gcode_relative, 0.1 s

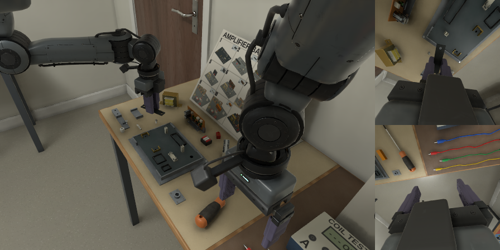R 273 -415 229, 0 0 -100, 0 -100 0, 94. L 363 118 93, 0 0 -100, -91 -41 0, 19. Base. Camera 47 -577 630, 43 65 -63, 84 -55 0

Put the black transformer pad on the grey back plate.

T2 G91 G1 X-8.5 Y-10.7 Z-0.3 A0.3 B-0.1 C-3.4 S15.7
